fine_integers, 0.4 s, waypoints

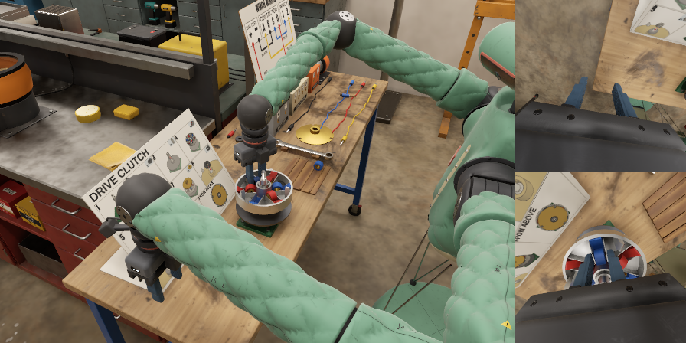R 647 283 121, 0 0 -100, -49 -87 0, 26. L 612 724 198, 0 0 -100, 0 -100 0, 46. Base. Camera 253 1045 807, 36 -70 -61, -90 -44 -2
64657,28304,12073,-30383,7891,-10,2594,61184,72375,19795,31403,33,36,4613,0,0,0

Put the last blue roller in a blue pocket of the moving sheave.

64688,28265,15837,-30386,7895,10,2594,61195,72385,19772,31396,33,31,4613,-3,-4,-3
